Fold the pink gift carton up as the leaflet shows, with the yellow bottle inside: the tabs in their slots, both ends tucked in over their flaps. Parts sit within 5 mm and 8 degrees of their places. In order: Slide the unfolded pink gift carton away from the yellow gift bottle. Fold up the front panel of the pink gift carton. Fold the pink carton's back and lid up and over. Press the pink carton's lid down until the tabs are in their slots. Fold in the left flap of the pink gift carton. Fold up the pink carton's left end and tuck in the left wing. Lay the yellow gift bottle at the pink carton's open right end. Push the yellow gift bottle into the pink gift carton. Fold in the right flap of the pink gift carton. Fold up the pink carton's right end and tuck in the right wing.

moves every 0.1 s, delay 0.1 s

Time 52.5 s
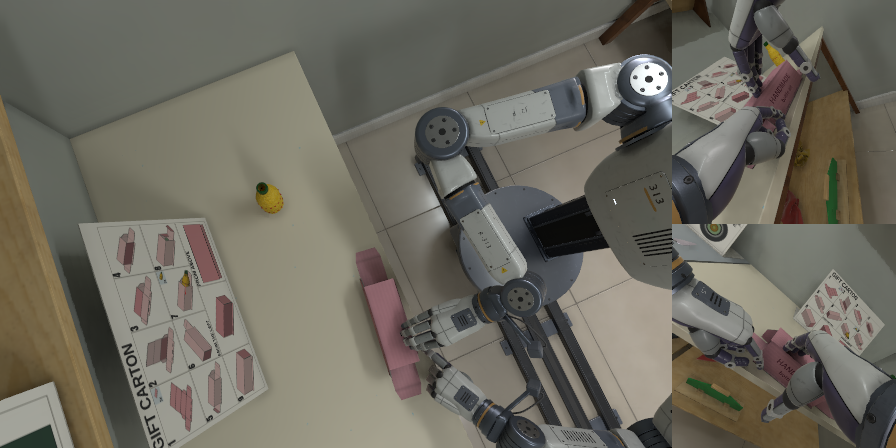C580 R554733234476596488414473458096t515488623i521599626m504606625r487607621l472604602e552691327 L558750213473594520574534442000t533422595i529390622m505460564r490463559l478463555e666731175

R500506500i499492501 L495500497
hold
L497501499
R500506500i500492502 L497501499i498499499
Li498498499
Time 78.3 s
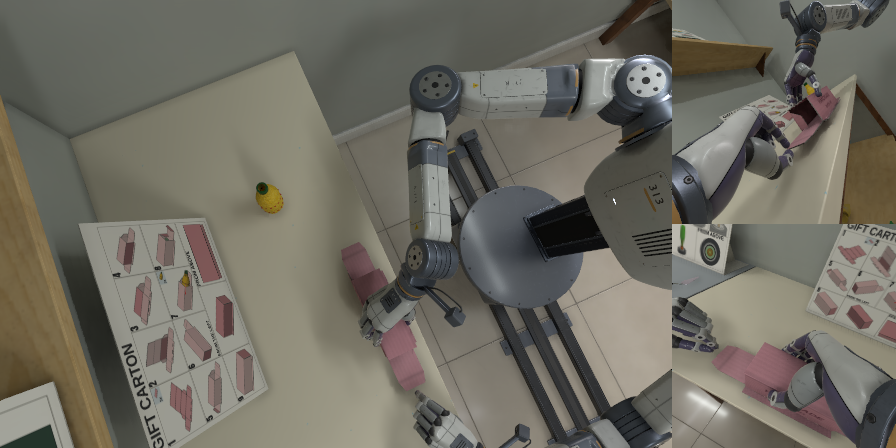C580 R533730236519591463412499453063t515512624i520592628m504588625r487588621l472589609e552695349 L547739200445568548551573455000t516462621i517445622m506456572r490460564l478461559e661739185

L496504514500499500500
L497504514
L498503509500499500500
hold
hold
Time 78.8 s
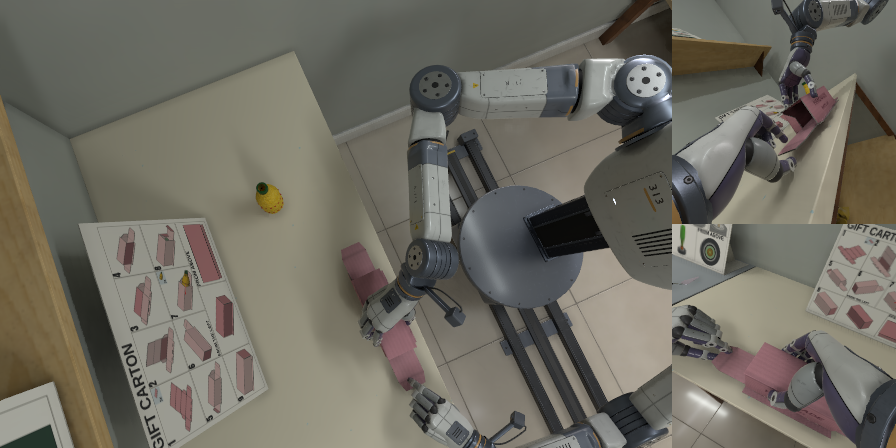C580 R533730236519591463412499453063t515512624i520592628m504588625r487588621l472589609e552695349 L546741205445568547552573455014t515474624i515433626m506456574r490460566l478461559e661740187

hold
Rt500515498i500498500m501488498 Lt500496501i500506500
hold
Lt500495500i500507500
Lt500494500i501507500
Lt500494500i501507500
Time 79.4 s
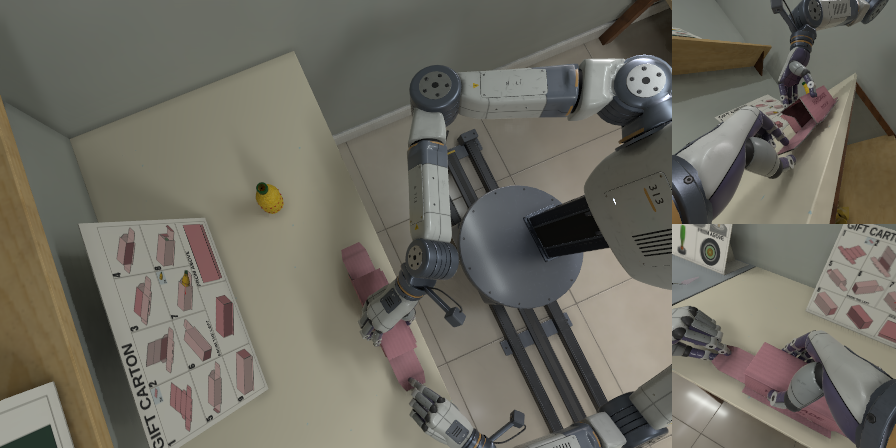C580 R533730236519591463412499453063t515512624i520591628m504588625r487588621l472589609e552695349 L546741205445568547552573456007t515470625i515439626m506456574r490460566l478461559e661740187

Lt500495500i501507500
Lt500494499i501507499
Lt500497499i500505499
Lt501489496i502511495m500500498r500499498l501500499
Lt502483493i503518492m500500497r500500497l501500497
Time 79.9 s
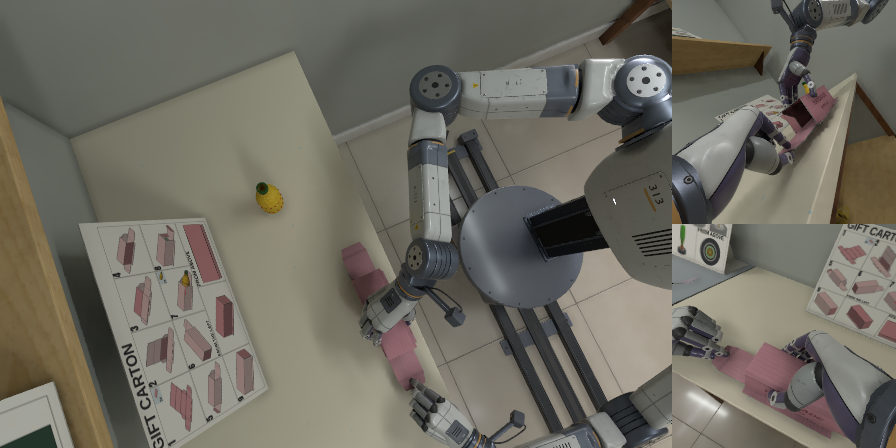C580 R533730236519591463412499453063t515512624i520591628m504588625r487588621l472589609e552695349 L546741205445568547552573456000t515465625i516445626m506456574r490460566l478461559e661740187

Lt502480492i504520490m500500497
L500500500t502482493i504519491m500500497r500500497
Lm500500497r500500497l501500498
Lm500500497l501500498
Lm500500497r500500497l500500498
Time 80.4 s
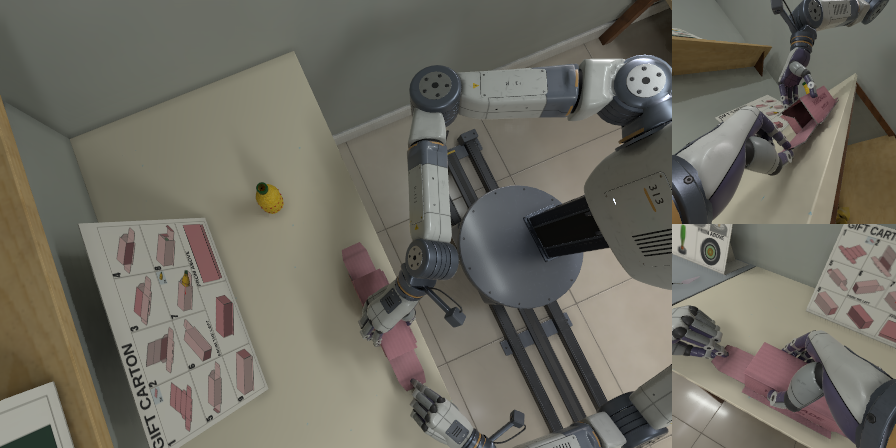C580 R533730236519591463412500453063t515512624i520591628m504588625r487588621l472589609e552695349 L546741205444568548552573456000t515461623i516447625m506456569r490460561l479461556e661741187

Lm500500497l500500498
L499498502496500495500
L497496504491500489500m500500497r500499498l500499498
L496496505487500486500
L496499505487500485500
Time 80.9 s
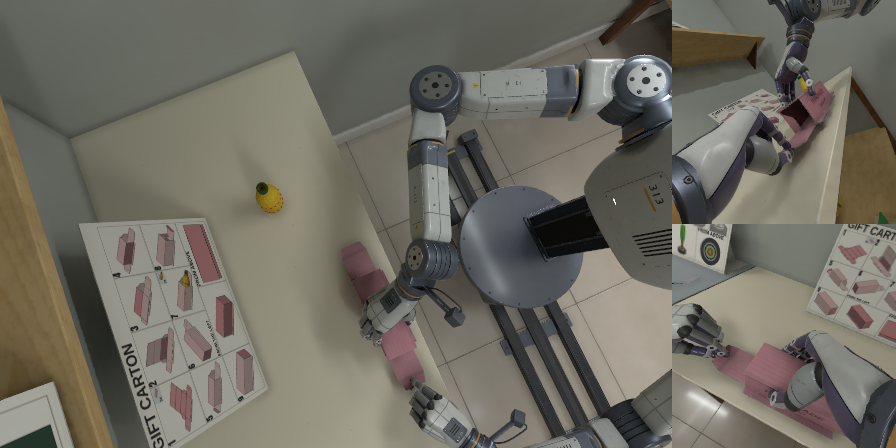C580 R533730236519591464412500453063t515512624i520591628m504588625r487588621l472589609e552695349 L545740206451577542558564450000t515461623i517448625m507456565r490460558l479460553e660738184

L496501505487500485500m500499498r500499498l500499499
L496502505487500485500
L496503506487500485500
L496503506487500485500r499498499l500499499
L495502506487500485500
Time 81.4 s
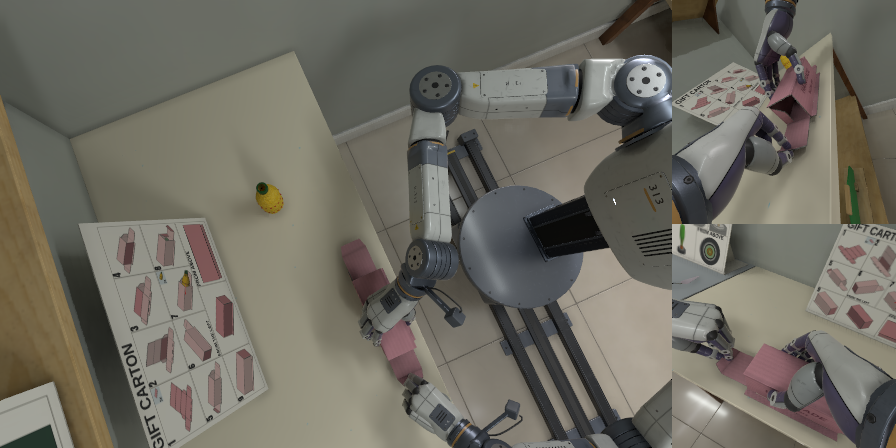C580 R533730236519591464412500453063t515512624i520592628m504588625r487588621l472589609e552695349 L544742208474594522571534439000t515461623i517448625m507455563r490459556l478459551e652727177

L495502506487500485500
L495501506487500485500
L496500506486500485500
L496500506487500485500
L496500506487500485500t504483494i503516493
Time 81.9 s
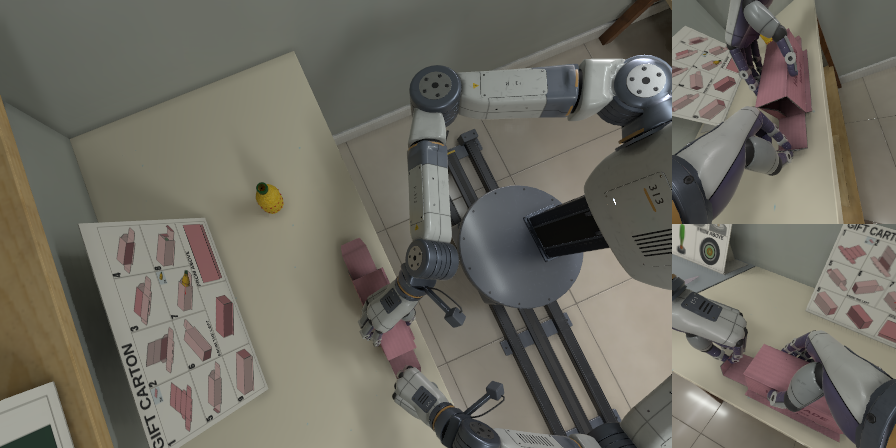C580 R533730236519591464412500453063t515512624i520592628m504588625r487588621l472590608e552695349 L543743210499600499576500435000t514462623i517449624m507455563r490457556l478458551e638718177

L496501505487500485500
L496501505487500485500
L497501504491500489500
hold
R501501499500500501500 L501496499
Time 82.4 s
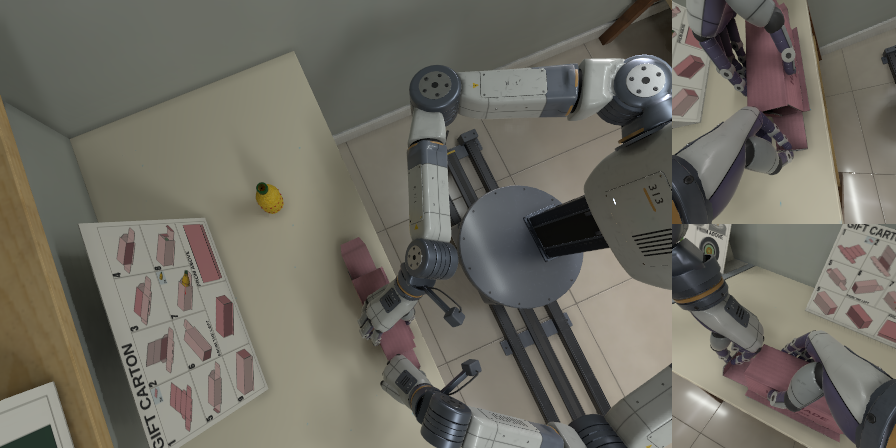C580 R533730236519591464412500453063t515512624i520592628m504588625r487588621l472590608e552694349 L542743211521596480573471438000t515462624i517449625m507455563r490457556l478458551e624709183

R502503497502500501500 L502490497501500501500e502494495
R502506497503500502500 L501485498502500502500
R501507498503500502500 L500484501502500503500
R501508498504500502500 L498484505502500503500t504482493
R501507497504500501500 L497484508502500503500
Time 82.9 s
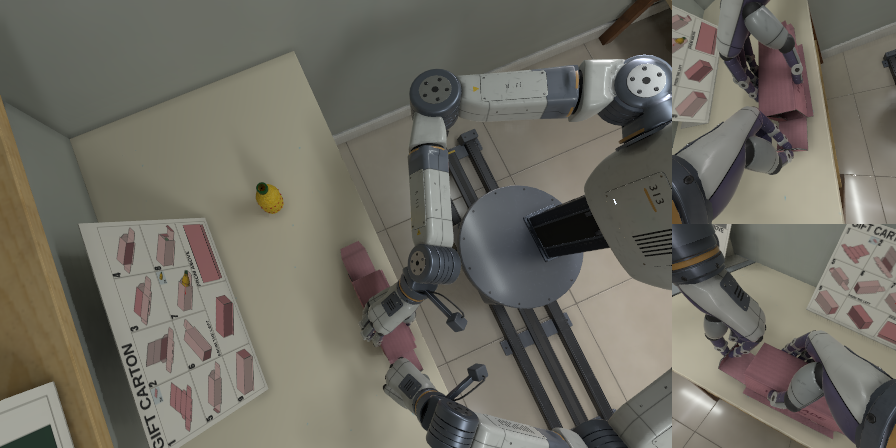C580 R533733235517593467412499453063t515512624i520591628m504588625r487588621l472590608e552695347 L542737211518597482573475437000t515461624i517449625m507455563r490457556l478458551e624707181

R501505497t501516498r501498500 L496485510503500503500
R500503500501500501500 L495486511503500503500
L496490508502500502500
hold
hold
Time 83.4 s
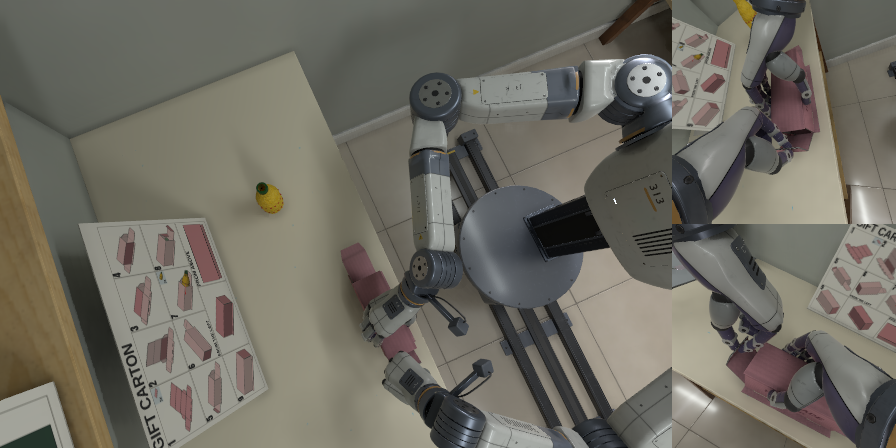C580 R534734235515594470412499452063t515512624i521591628m504588625r488588621l472590608e552695345 L540731216514598486574480436000t515461623i517449625m507455563r490457556l478458551e623705182

Lt505484493
hold
Lt503490496i501510496
Lt500498500i500502500
Lt500502500i500498500
Lt500504500i500497500
Lt500508500i499491499m500500502r500501501l500501501
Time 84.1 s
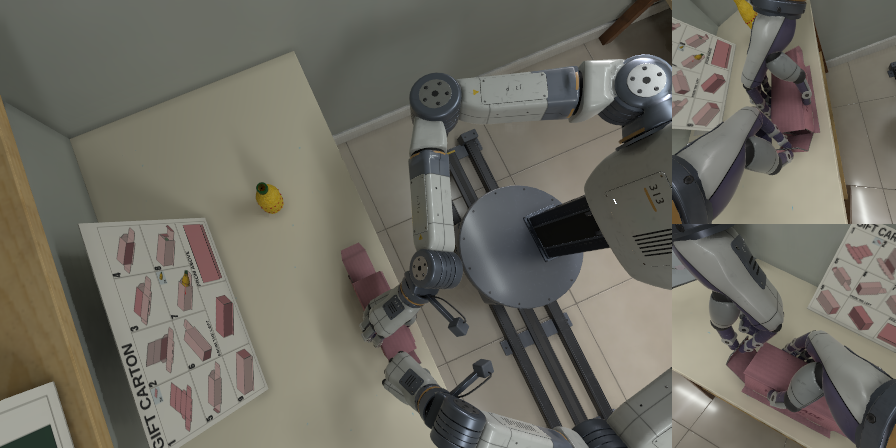C580 R534734235515594470412499452063t515512624i521591628m504588625r488588621l472590608e552695345 L540731216514598486574480436000t514462624i517448625m507455563r490457556l478458551e623705182

Lt501511501i499488500m500500504r500501502l501502504
Lt501510500i498490500m500501504r500502506l500501503
Lt502508500m500501507r500501504l501502506
L501499500502498502500m500500504r501503504l500500503
L503497497505494507500t501500500m500499504r501502503l500500503
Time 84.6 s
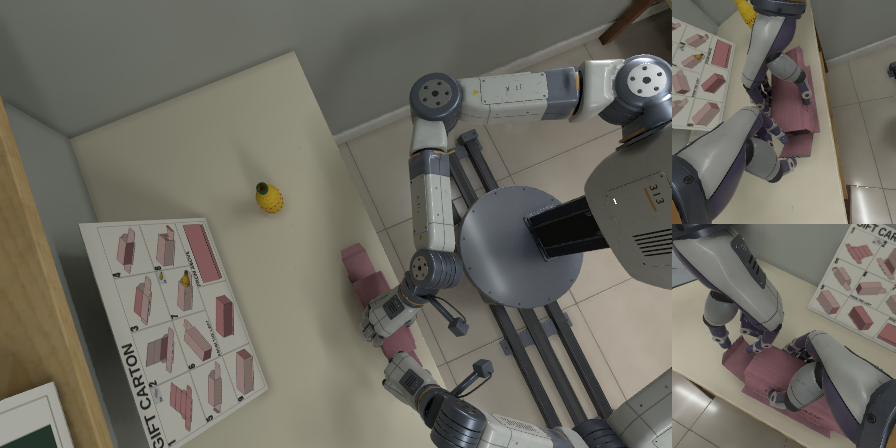C580 R534734235515594470412499452063t515512624i521591628m504588625r488588621l472590608e552695345 L540731216514598486574480436014t515475624i515436625m507456568r490459560l478460555e623705182

L506496494507490510500t500496500m500500502r500501503l500500502
L507495492508488512500t499495500m500500502r500499504l501501503
L507495493509488512500m499500502
L507496493509489513500
L507498492509489513500m500500502
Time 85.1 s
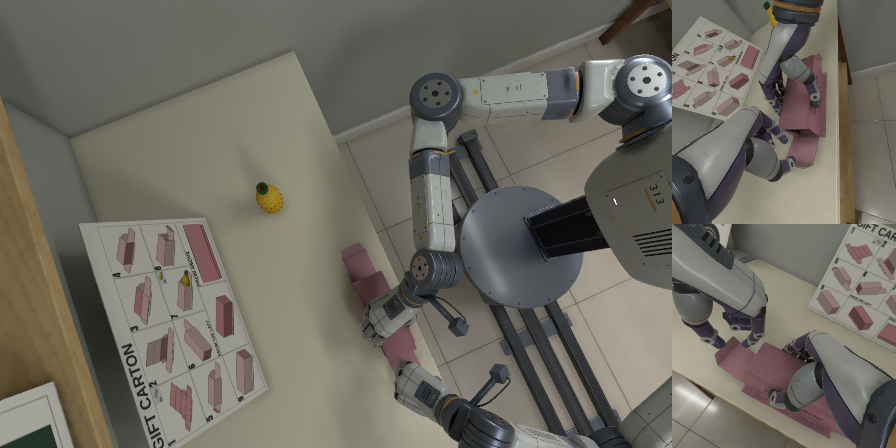C580 R534734235515594470412499452063t516512624i521591628m504588625r488588621l472590608e552695345 L542729214499600499585501448012t515472624i515435625m507456572r490460566l479461559e634712176

L507500491509488512500
L506501491509488512500
L506501492509488512500
L506502492508489512500
L506504491508489513500
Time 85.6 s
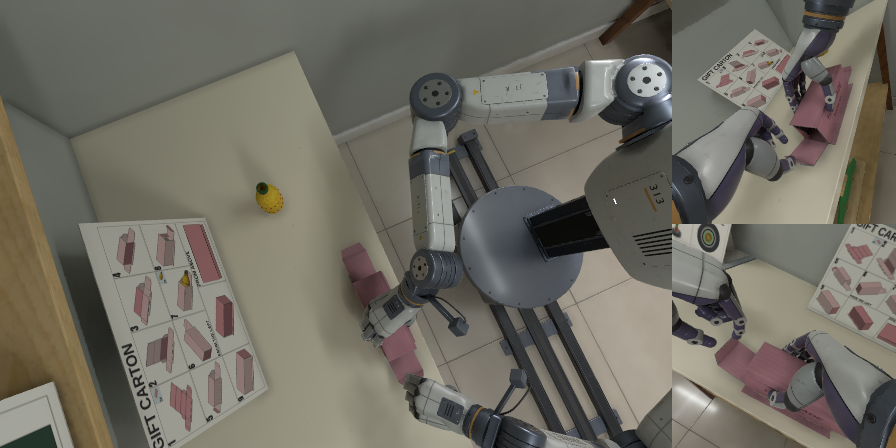C580 R534734235515594470412499452063t516512624i521591628m504588625r488588621l472590608e552695345 L545728210476596512591527468012t515472624i515435625m507456574r490460566l479461560e650721173

L506506492509489513500
L505507493509488512500
L505508494509488512500
L504509494508488512500
L504510495508489512500
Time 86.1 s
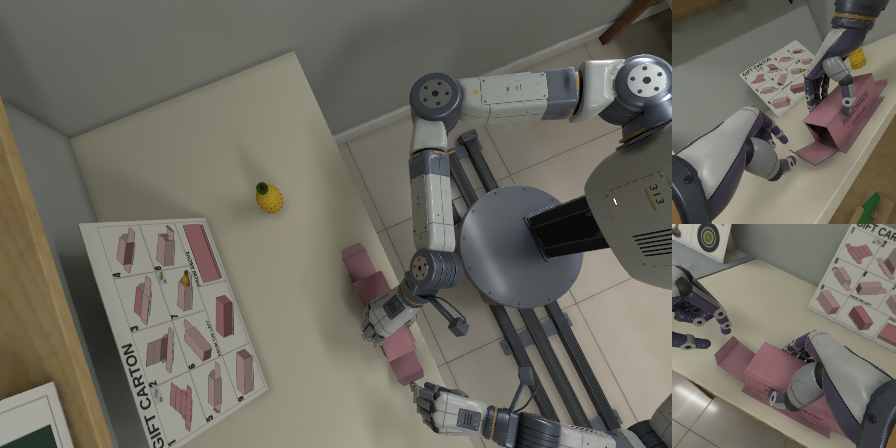C580 R534734235515594470412499452063t516512624i521591628m504588625r488588621l472590608e552695345 L547730206452586519586550493012t515472624i515435625m507456574r490460566l479461560e665731176

L503510496508489513500
L503511498509488513500
L502512499509488512500
L501512501509488512500
L500512501508488512500
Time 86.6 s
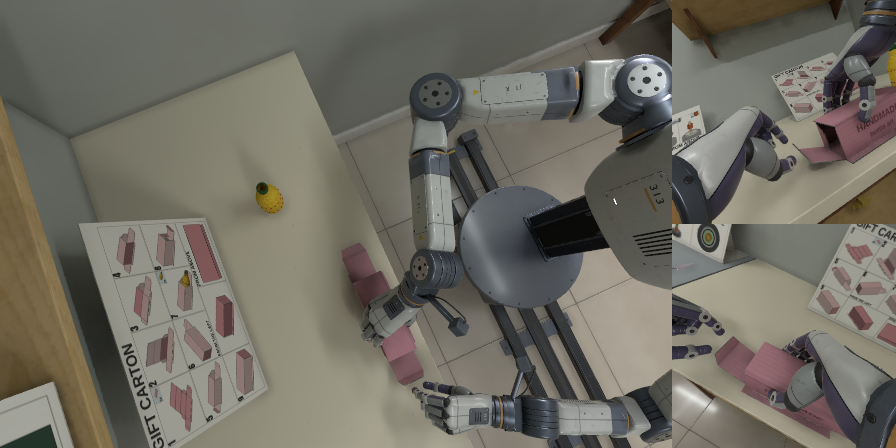C580 R534734235515594470412499452063t516512624i521591628m504588625r488588621l472590608e552695345 L548734204431570519572567519012t515472624i515435625m507456574r490460566l479461560e676746191

L500513502508488513500
L499513503508488513500
L499511503507490510500
L499506502504494506500
hold
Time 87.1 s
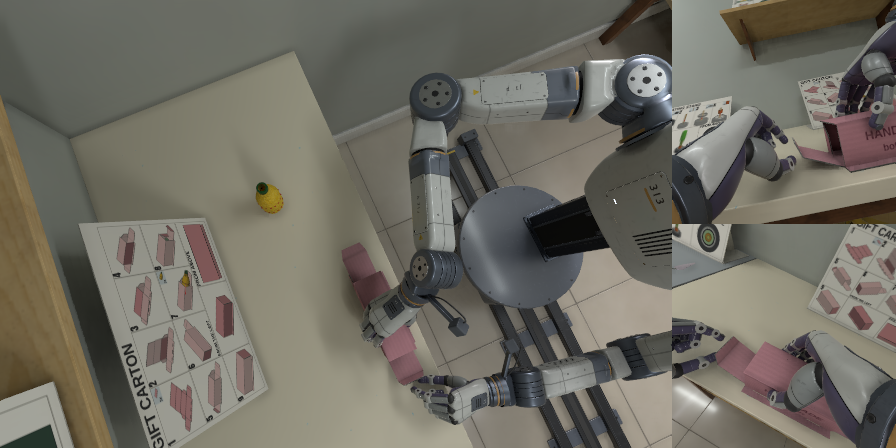C580 R534734235515594470412499452063t516512624i521591628m504588625r488588621l472590608e552695345 L548740205415551512551575541012t515472624i515435625m507456574r490460566l479461560e679758220

hold
L499502501505499503500
L498503503510498507500
L498504504512498509500
L498504504512498509500
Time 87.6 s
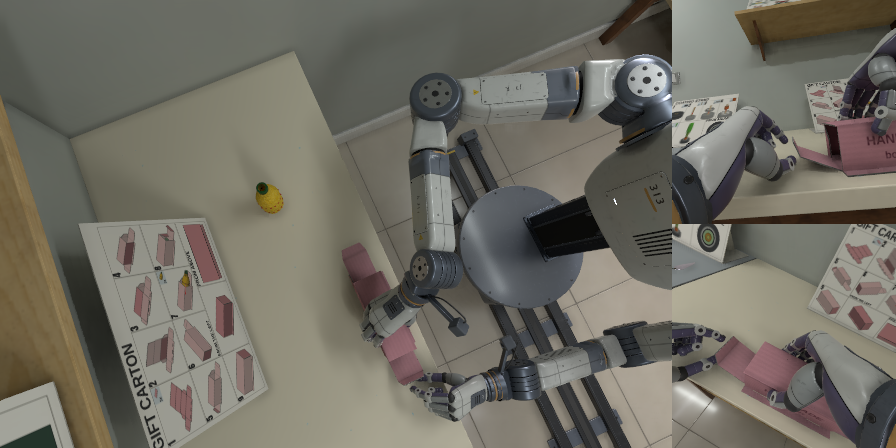C580 R534734235515594470412499452063t516512624i521591628m504588625r488588621l472590608e552695345 L547740206411544513545575549012t515472624i515435625m507456574r490460566l479461560e678760226

L498504503512498509500
L498502503510498508500
L498498503502499503500
L498494504493500497500
L498491504488500494500
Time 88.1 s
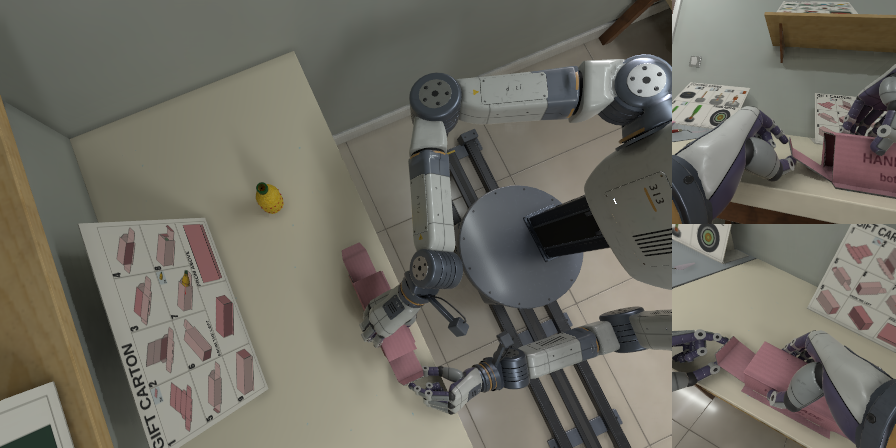C580 R534734235515594470412499452063t516512624i521591628m504588625r488588621l472590608e552695345 L546741208406530517534571562012t515472624i515435625m507456574r490460566l479461560e677760233

Rt501516498i501499500m499488498r499498500 L498490504487500494500
L498491505486500494500t501496499i501503499l500500499
L497494505486500494500t501492498i501508498m500500497r500500497l500500497
L497495505487500494500t501487497i502512497l501500497
R499502500 L497495505487500494500t501486496i502513496m500500497
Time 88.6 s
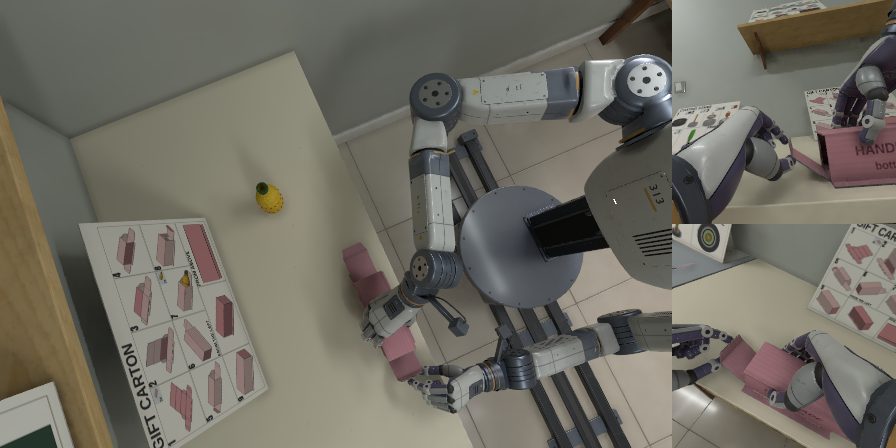C580 R534734235515594470412499452063t516512624i521591628m503588625r487588621l472590608e552695345 L545737210410543508542580544007t515469623i516438624m507456574r491460566l479461559e676760231

L498494505486500494500t500506502i499493502m499500502r500500502l500500502
Rt499515499m501489499r500500501 L498494505486500494500t500513503l500500502
L497496506485500493500t500512503m500500502
L496498507484500492500t500507501m500500501l500500501
Rr501498500 L496498507482500492500t500501501
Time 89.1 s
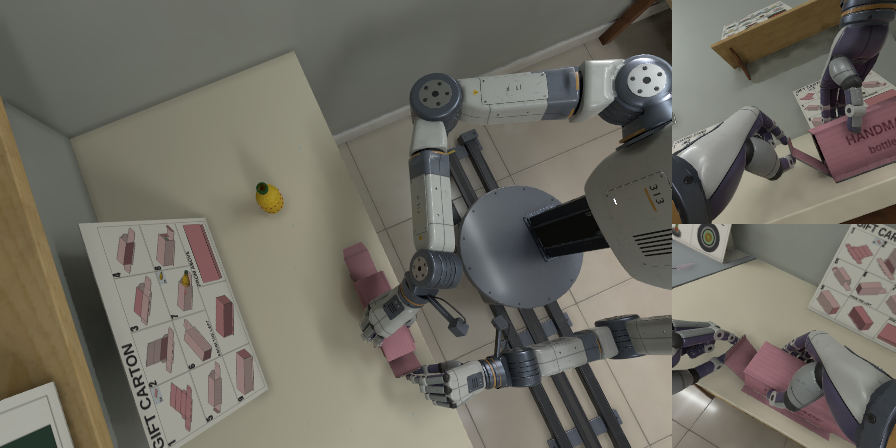C580 R534734235515594470412499452063t517512624i521592628m504588625r487588622l472590608e552695345 L544735212415553496550583524010t515472624i516437625m506456574r491460566l479461559e673760228

L496499507482500492500t500499500i499498500
L496500508482500492500i499498501
L495502510484500492500e492497485
L495503510489500494500e494497486
L496504508495500497500e496498492
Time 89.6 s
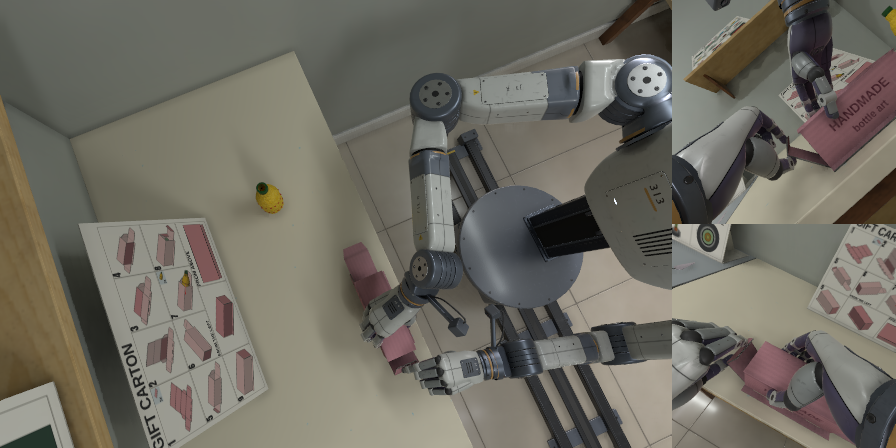C580 R534734235515594470412499452063t517512625i521592628m504588625r488588622l472590608e552695345 L543734216423560478562579498012t515472624i515434626m506456574r491460566l479461559e670759224

L496504507e498499498
Rt498515498i499499500 L496504505501501500500i500501499e498500499
L497503504503501501500i500502499e499500499
L498502503505500501500
L498501502507500503500
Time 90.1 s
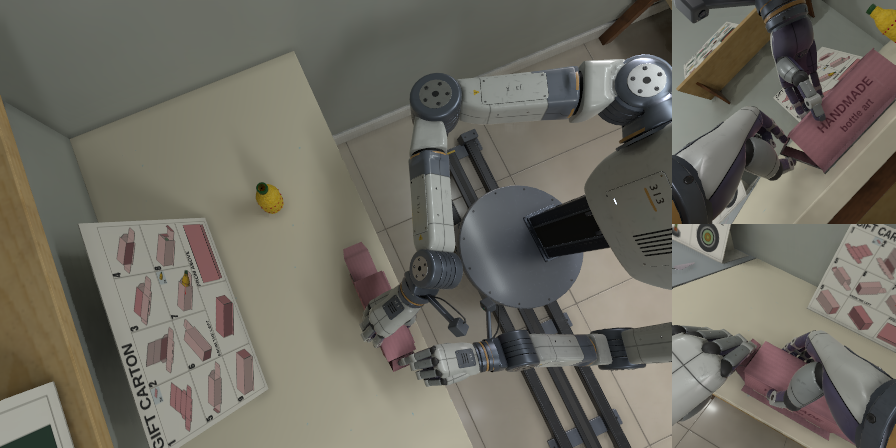C580 R534734235515594470412499453063t516512624i521592627m504588625r488588622l472590608e552695345 L542735219424560476563578495012t515472624i515433626m506456574r491460566l479461559e668758222

L498501502510500504500i501503500
L499501501512500505500
L499501500512500505500t503499500
L499500500511500505500i500504499
L499499501510500504500
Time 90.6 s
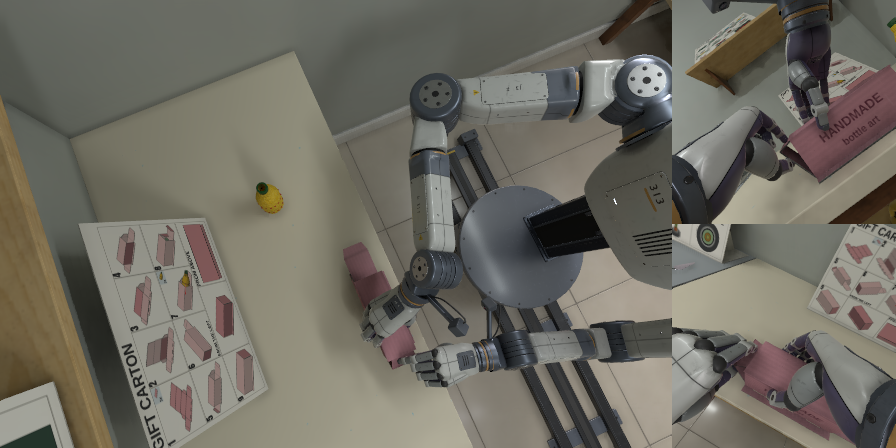C580 R534734235515594470412499453063t516512624i521592627m504588625r488588622l472590608e552695345 L541735219420558485557582508013t512473624i515433626m506456574r491460566l479461559e669759226

L499497501509500503500t505498500
L499495501507500503500t505498500
L499494501505500503500t505497500
L499492502504500502500t505496500i499500500
L498492503503500502500t506495499i500499500
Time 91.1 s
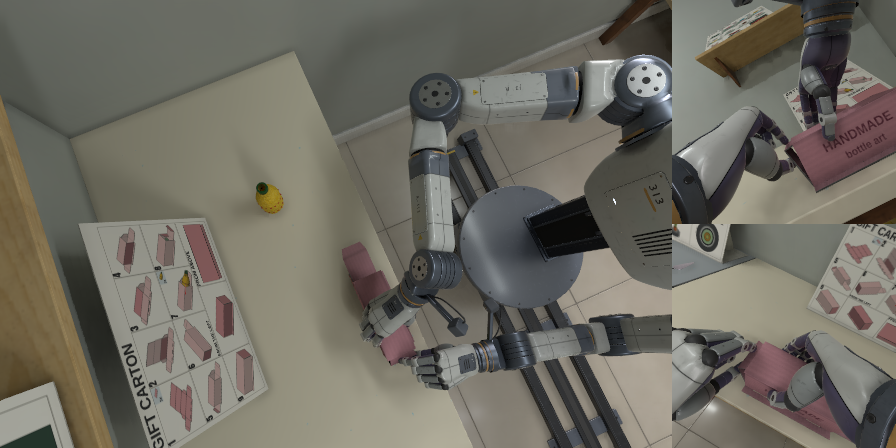C580 R533734235515594470412499453063t515512624i521592627m504588625r488588622l472590608e552695345 L541733220417555493553583519013t513475625i515437625m506456574r491460566l479461559e669760230

L498493504503500502500t507494499i500498500
L498496504t507493499
L498498504
L498499504t505493499
L499498502
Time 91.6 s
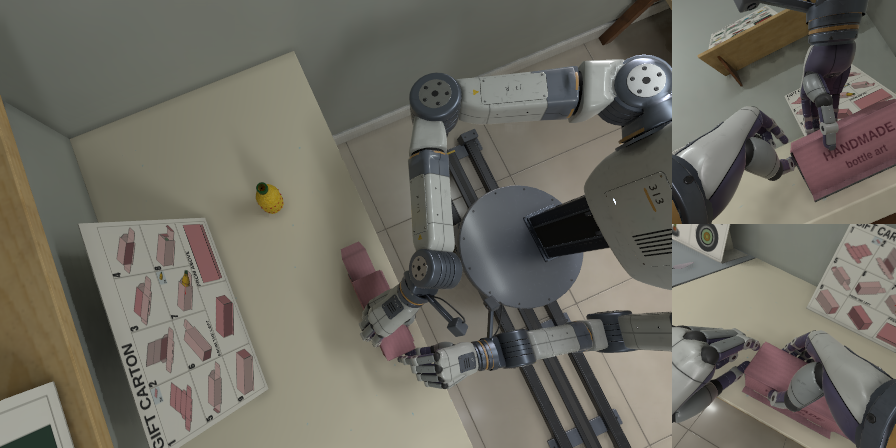C580 R533734235515594470412499453063t515512624i520591627m504588625r488588622l472590608e552695345 L540732221416554494552583522013t515473625i515435625m506456574r491460566l479461559e668760232

L504496492496500499500
L509493480491500497500t506494498e506496464
L512492472488500495500t503497499e508493453
L512492473489500494500t497503500
L507494484493500496500t496505501
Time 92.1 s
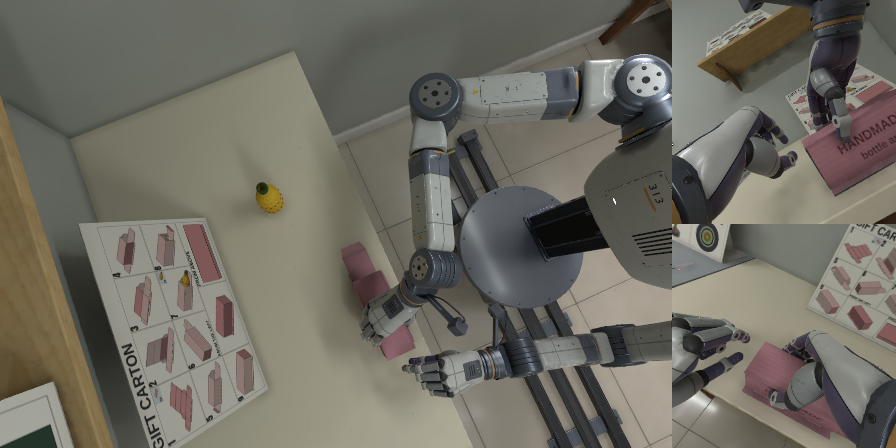C580 R533734235515594470412499453063t515512624i520592627m504588625r488588622l472590608e552695345 L543730215418557489555582513006t520467623i515435625m506456574r491460566l479461559e670759221

Ri501499501r499498500 L502498494t496504501
hold
hold
hold
Lt500502500i499498501m500501501
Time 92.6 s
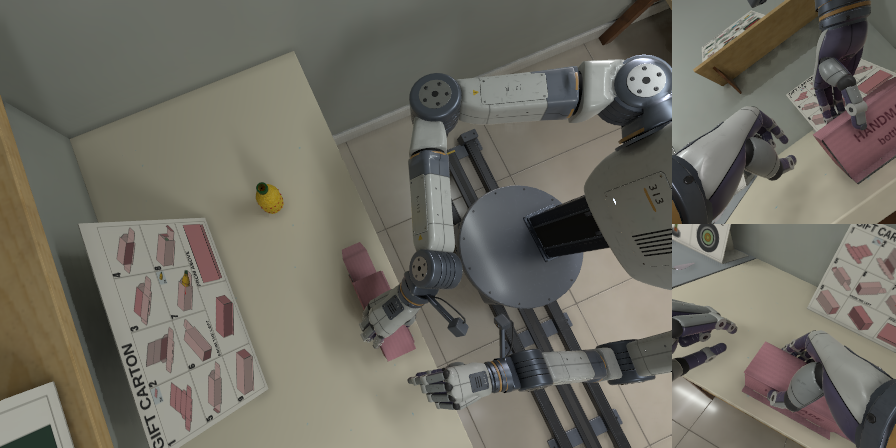C580 R533734235515594470412499453063t515512624i521593628m504588625r487588622l472590608e552695345 L545728211420558485558581508011t515471624i515435625m506456574r491460566l479461559e671757214

Lt499510502i500488503m500501511r499501505l500500501
Lt499524502i500475502m498486534r499499525l501502514
Lt500534500i502467499m498463547r496473550l499490538
Lt501531497i506472497m496442538r498446549l494458547
Ri499497500m501489499 Lm500457517r498436529l491438529
Li504493498m501474502r501463508l494448507
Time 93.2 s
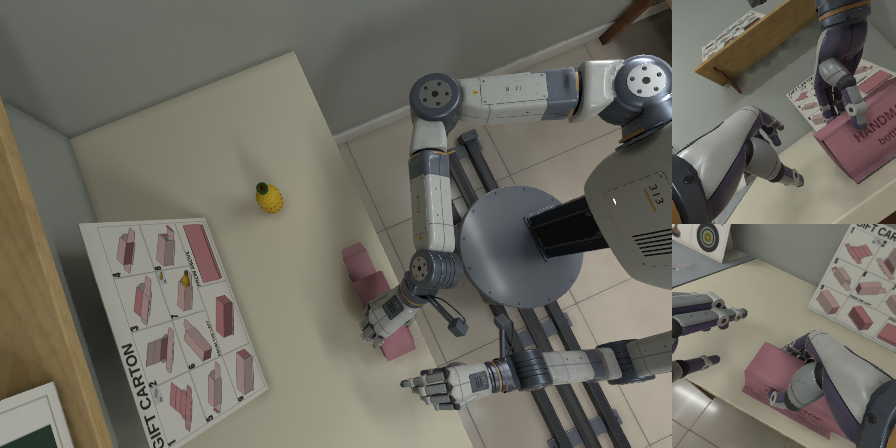C580 R533734235515594470412499453063t515512624i521593628m504588625r487588622l472590608e552695345 L545728211420558485558581508077t515504625i517401626m503424623r487438615l478452598e671757214

Li501497499m501488499r500483499l499472494
Lm500492500r500492499l501490495
Rt500508499i500499500m501494499r500499500 Lt500498500i500501500m500501500r500499499l501499499
Rt500499500i500500501m500499500r500499500 Lt500485503i500508502m500508500
Rt500498500i500502500m500502500r500502500l500502500 Lt500492502i500502500m500501500
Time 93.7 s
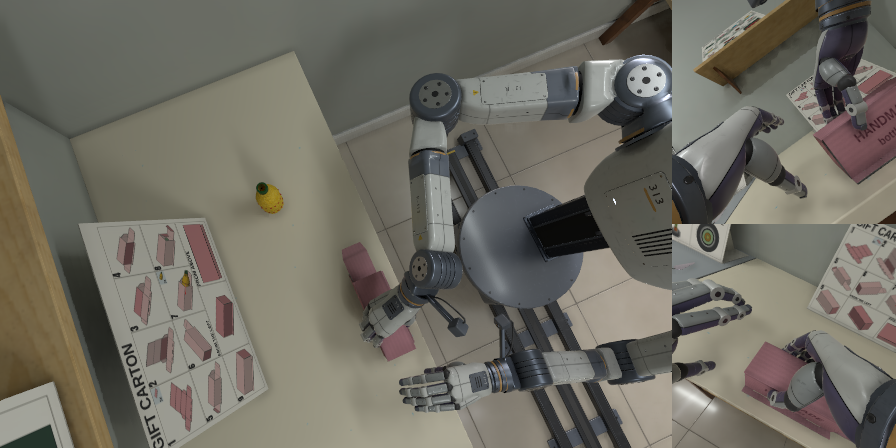C580 R533734235515594470412499453063t515512624i521591628m504588625r487588622l472590608e552695345 L545728211420558485558581508096t515511623i521397625m504395625r488395622l472398603e671757214

Rt500496500i500504499m500504500r500505500 Lt500499500m500500501
Rt500484500i500506499m500511500r500510500l500509496 Lt500505499m500498500
Rt500477498i500509498m500518500r500514500l500514493
Rt500481498i500508498m500513500r501510500l499512494
Ri500506498r501509499l499507496
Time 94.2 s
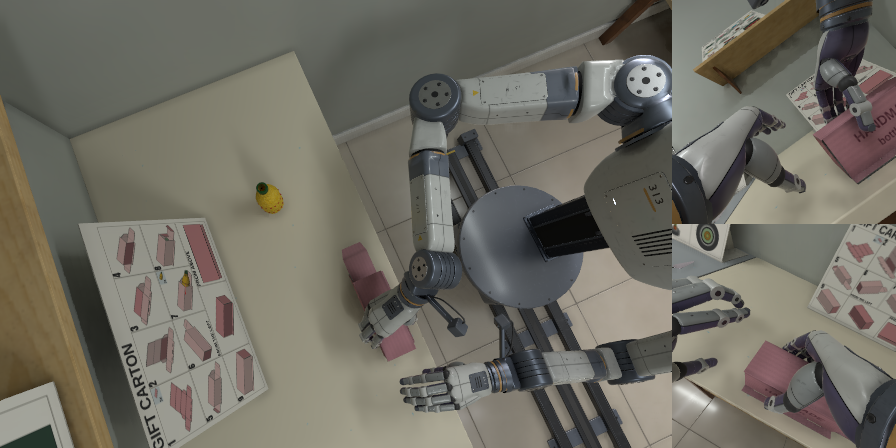C580 R534734235516594470412500453087t516497624i521599626m504600625r487598622l473597606e552695345 L545728211420558485558581508091t515507624i521403627m504399625r488399622l473399604e671757214

Rl499502499
Ri500503499
hold
Rl500501499
hold
